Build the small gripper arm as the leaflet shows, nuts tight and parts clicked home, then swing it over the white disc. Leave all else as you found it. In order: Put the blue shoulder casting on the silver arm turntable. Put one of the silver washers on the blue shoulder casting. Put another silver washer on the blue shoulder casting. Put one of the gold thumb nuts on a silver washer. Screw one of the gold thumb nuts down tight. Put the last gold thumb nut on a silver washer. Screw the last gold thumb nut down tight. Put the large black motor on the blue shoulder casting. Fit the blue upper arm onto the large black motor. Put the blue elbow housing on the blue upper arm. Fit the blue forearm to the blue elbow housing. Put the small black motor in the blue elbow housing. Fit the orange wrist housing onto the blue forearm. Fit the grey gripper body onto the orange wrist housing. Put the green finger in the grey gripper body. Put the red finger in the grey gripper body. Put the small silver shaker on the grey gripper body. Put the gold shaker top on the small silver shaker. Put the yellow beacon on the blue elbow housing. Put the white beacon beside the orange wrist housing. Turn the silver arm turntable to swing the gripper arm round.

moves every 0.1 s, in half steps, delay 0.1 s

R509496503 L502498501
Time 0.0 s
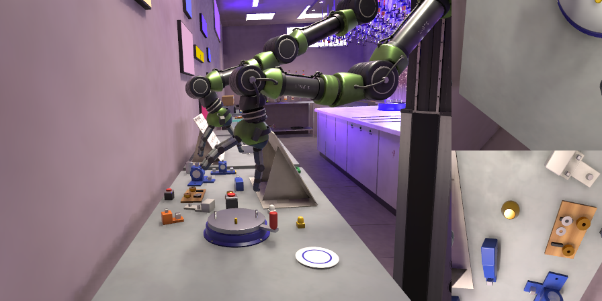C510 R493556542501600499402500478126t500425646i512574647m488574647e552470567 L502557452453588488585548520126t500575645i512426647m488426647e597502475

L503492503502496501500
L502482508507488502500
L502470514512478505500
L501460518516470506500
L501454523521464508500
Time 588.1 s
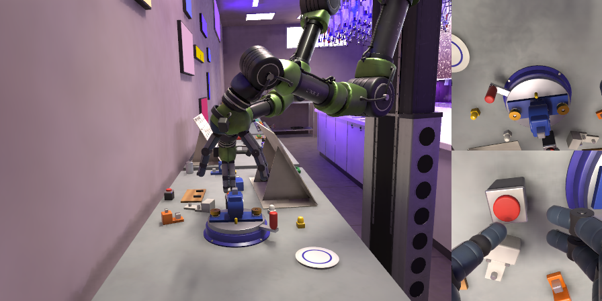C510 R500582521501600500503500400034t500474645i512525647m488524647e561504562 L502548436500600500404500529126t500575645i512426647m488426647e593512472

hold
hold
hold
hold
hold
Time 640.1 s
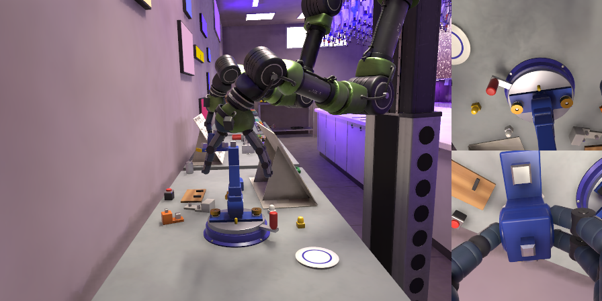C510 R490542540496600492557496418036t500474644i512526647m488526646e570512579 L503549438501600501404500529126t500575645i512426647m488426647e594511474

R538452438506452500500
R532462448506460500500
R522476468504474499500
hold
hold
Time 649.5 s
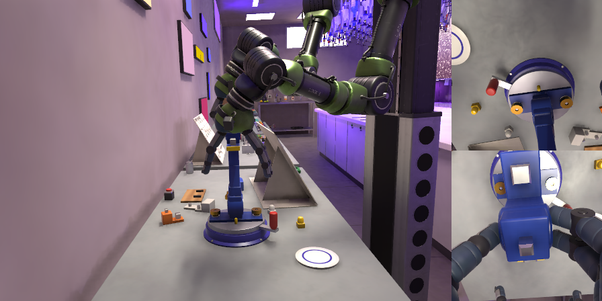C510 R503530484501600502600499496036t500473645i512525646m488525646e567500552 L503549438501600501404500529126t500575645i512426647m488426647e594512474

hold
hold
R501498504
hold
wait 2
R503490503
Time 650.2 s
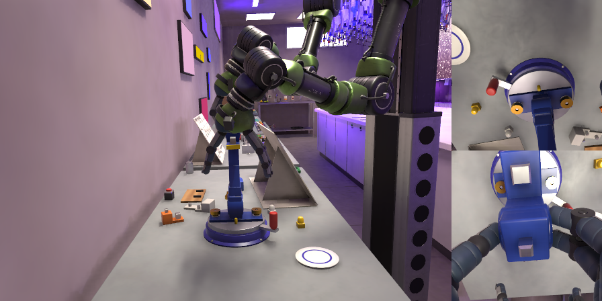C510 R503529484501600502600499496036t500473645i512525646m488525646e567499552 L503549438501600501404500529126t500575645i512426647m488426647e594511474

R502484501
R504476501
R505476503
hold
R503490503
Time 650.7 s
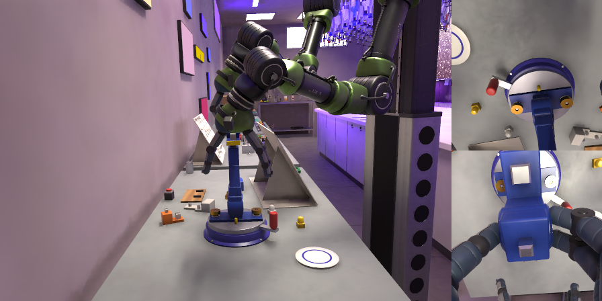C510 R503526484501600502600499496036t500473645i512525646m488525646e566499552 L503549438501600501404500529126t500575645i512426647m488426647e594511474

hold
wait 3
R503500503
R503504503
R504506505
R504506505
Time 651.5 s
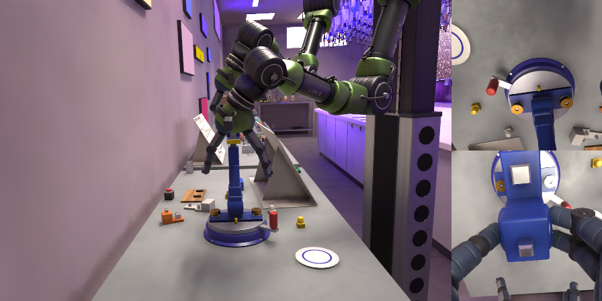C510 R504526484501600502600499496036t500473645i512525646m488525646e566499552 L503549438501600501404500529126t500575645i512426647m488426647e594511474

R503506503
R503508503
R503510503
R503508503
R503508503
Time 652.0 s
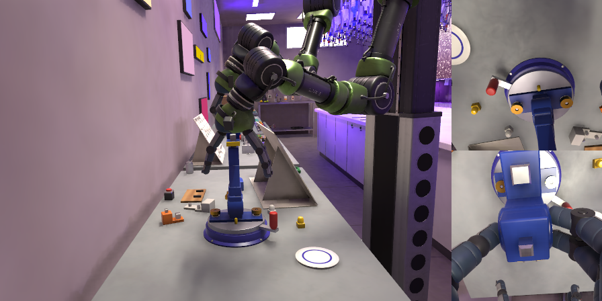C510 R503528484501600502600499496036t500473645i512525646m488525646e567499552 L503549438501600501404500529126t500575645i512426647m488426647e594511474

R503508503
R503508503
R503506503
R503506503
R503506503
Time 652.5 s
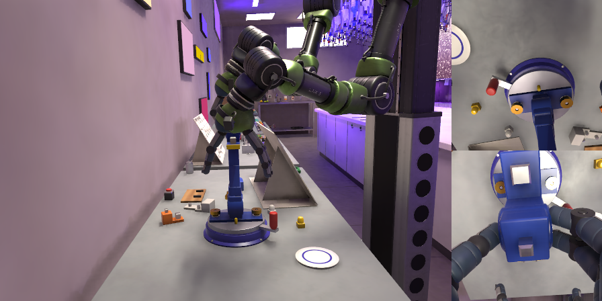C510 R503530485501600502600499496036t500473645i512525646m488525646e567500552 L503549438501600501404500529126t500575645i512426647m488426647e594511474

R503506503
R504506505
R504508505
R503510503
R503510503
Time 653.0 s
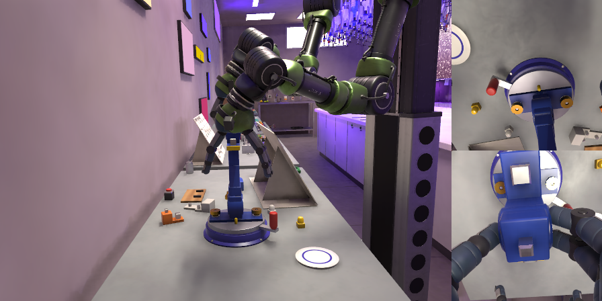C510 R503531485500600501600500496036t500473645i512525646m488525646e567500553 L503549438501600501404500529126t500575645i512426647m488426647e594511474

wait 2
R503506503
R503502503
R503498503
hold
R503496503
hold
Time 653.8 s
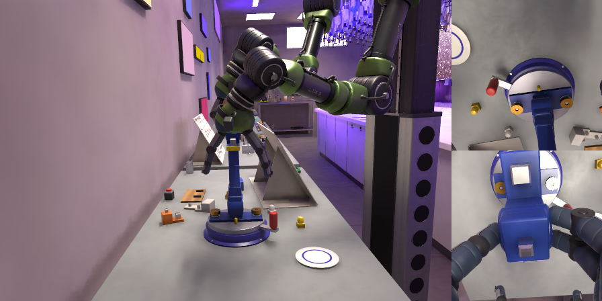C510 R503531485501600502600499496036t500473645i512525646m488525646e567500553 L503549438501600501404500529126t500575645i512426647m488426647e594511474

hold
hold
hold
R504494501
R504492501
hold
hold
hold
hold
hold
R502492501
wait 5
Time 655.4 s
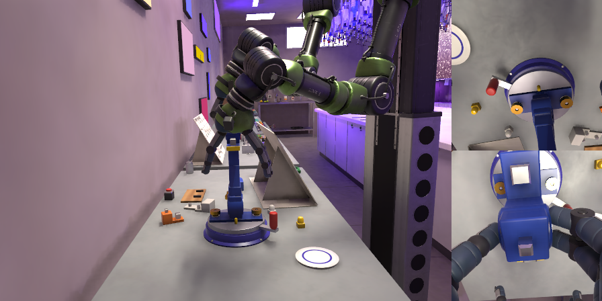C510 R503530485501600502600499496036t500472645i512525646m488525646e567500553 L503549438501600501404500529126t500575645i512426647m488426647e594512474

hold
R502490501
R502488501
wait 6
R503492503
R501486504
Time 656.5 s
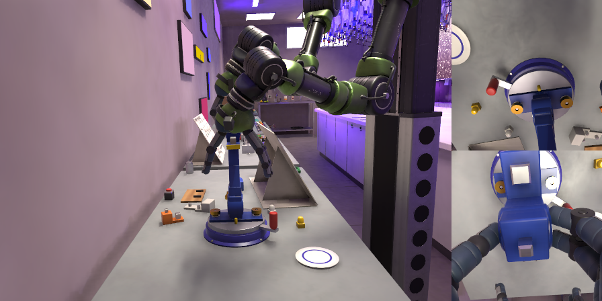C510 R503529484501600502600499496036t500473645i512525646m488525646e567499552 L503549438501600501404500529126t500575645i512426647m488426647e594511474

R501480504
R501478504
hold
hold
hold
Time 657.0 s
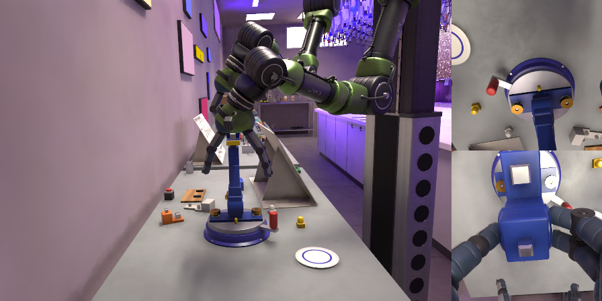C510 R503526484501600502600499496036t500473645i512525646m488525646e566499552 L503549438501600501404500529126t500575645i512426647m488426647e594511474

hold
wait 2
R501500504
R501502504
R501506504
R501506504
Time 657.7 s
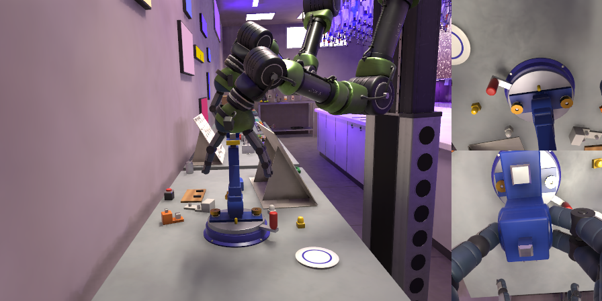C510 R503527485501600502600499496036t500473645i512525646m488525646e566499552 L503549438501600501404500529126t500575645i512426647m488426647e594511474

R501506504
R501506504
R501506504
R501506504
R502506501
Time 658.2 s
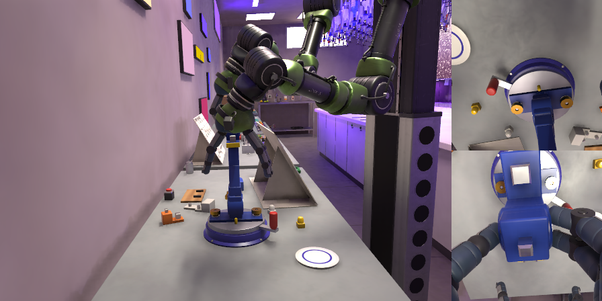C510 R503528485501600502600499496036t500473645i512525646m488525646e567499552 L503549438501600501404500529126t500575645i512426647m488426647e594511474

R502506501
R503506503
R501506504
R501506504
R501506504
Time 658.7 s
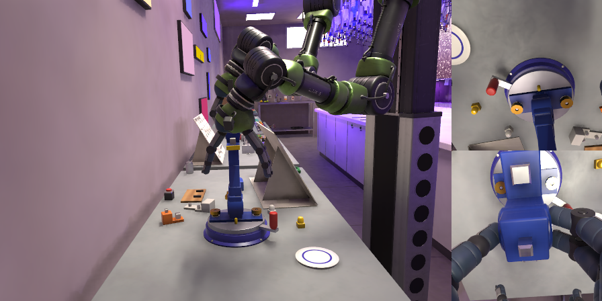C510 R503530485501600502600499496036t500473645i512525646m488525646e567500553 L503549438501600501404500529126t500575645i512426647m488426647e594511474

R503508503
R503510503
R503512503
R503514503
R503516503
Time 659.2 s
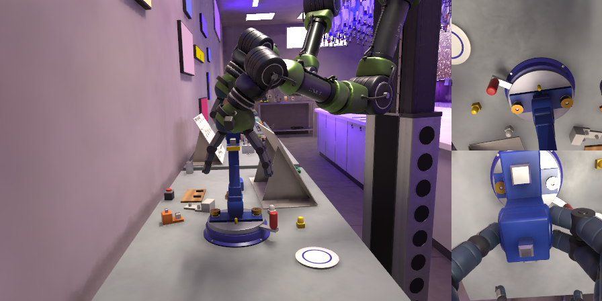C510 R503531485500600501600500496036t500473645i512525646m488525646e567500553 L503549438501600501404500529126t500575645i512426647m488426647e594511474

hold
hold
R501516504
hold
R501498502500500500500
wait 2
R501500502
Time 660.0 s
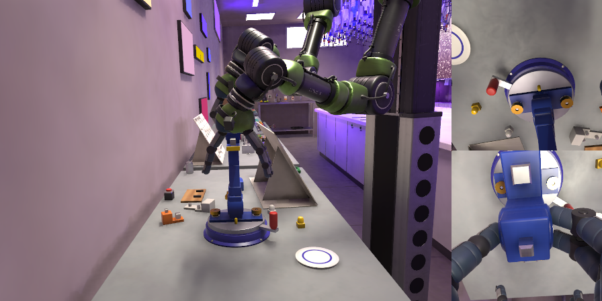C510 R503531484500600501600500496036t500473645i512526646m488526646e567500553 L503549438501600501404500529126t500575645i512426647m488426647e594511474

hold
hold
hold
R501498502
R502494501
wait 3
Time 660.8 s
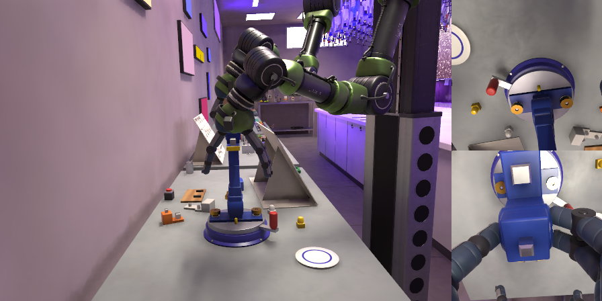C510 R503531484500600501600500496036t500473645i512526646m488526646e567500553 L503549438501600501404500529126t500575645i512426647m488426647e594511474

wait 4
R501496502t500514496i500489497m500489497
Rt500499500i500499500m500499500
R501490502t500498500i500501500m500501500
R501480502t500497500i500502500m500502500
R502464501t500497500i500503500m500503500
R502452506500502500500t500495500i500505500m500505500
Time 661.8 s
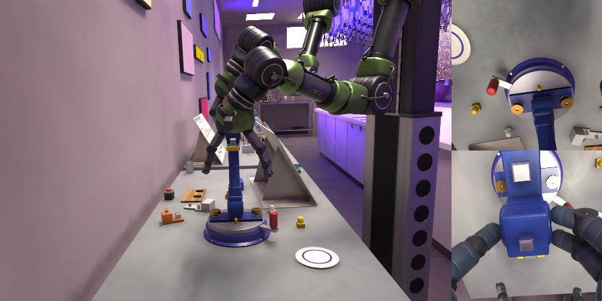C510 R503528484500600501600500496043t500469645i512529646m488529646e567499552 L503549438501600501404500529126t500575645i512426647m488426647e594511474

R502450520500506500500i500505500m500505500
R498456540500512500500
R491474567500522500500
R485490588500530500500
R478506601500538500500
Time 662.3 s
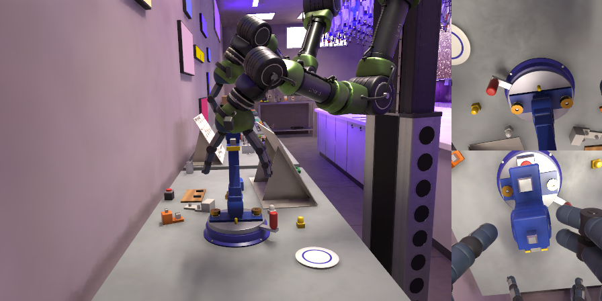C510 R502521493500600501599500486051t500465645i512533646m488533646e566500555 L503549438501600501404500529126t500575645i512426647m488426647e594511474

R477518603500542500500
R474526595502544499500
R476534587502542499500
R476544580502542499500
R479554575500542500500
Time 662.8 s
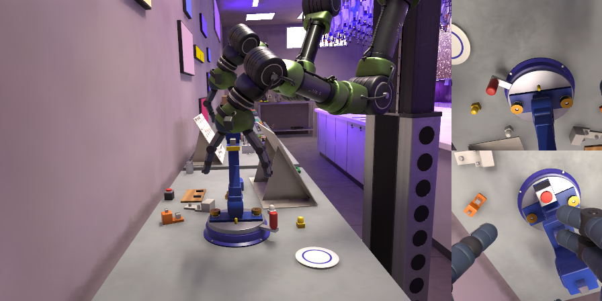C510 R497526511501600501590500457051t500465645i512533646m488533646e566505563 L503549438501600501404500529126t500575645i512426647m488426647e594511474

R480558571500542500500
R482558564501540502500
R483550555502532501500
R486540544502526499500
R492524528
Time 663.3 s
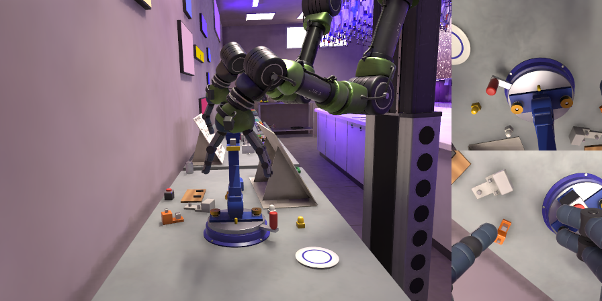C510 R493538524501600501576500435051t500465645i512533646m488533646e566507569 L503549438501600501404500529126t500575645i512426647m488426647e594511474

R498510515500508500500
hold
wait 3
R501500504
B500501500
R502500506 B501502500
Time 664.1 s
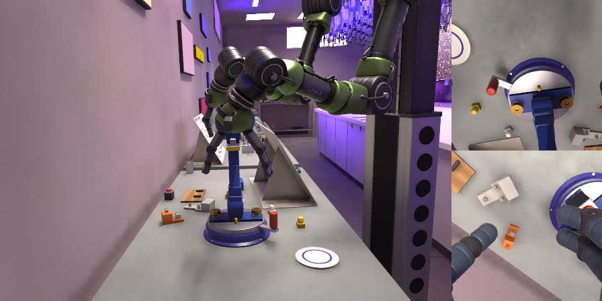C510 R492539525501600501574500433051t500465645i512533646m488533646e566508570 L503549438501600501404500529126t500575645i512426647m488426647e594511474

R502498508 B501502500
R503498510 B501503500
R502498512 B501504500
R502498514 B501505500
R502498514 B501505500
